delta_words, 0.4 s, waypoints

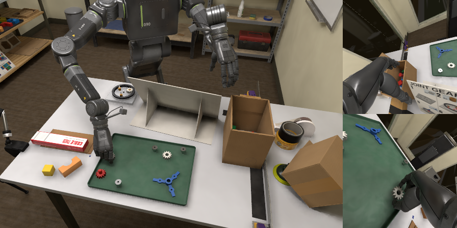R -249 851 654, 0 100 0, 26 0 -96, 29, tips 15 16 124, 15 77 125, 7 44 74, -10 40 66, -22 39 60. L 194 520 791, 0 100 0, -36 0 93, 96, tips 15 12 123, 21 -106 124, 4 -106 125, -13 -107 122, -28 -104 102. Base. Camera 871, 1 67 74, 100 -2 0

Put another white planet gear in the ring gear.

R down 1 close 5t500505500i500495500m500500499r500500500l500500499 L right 0 B500500500
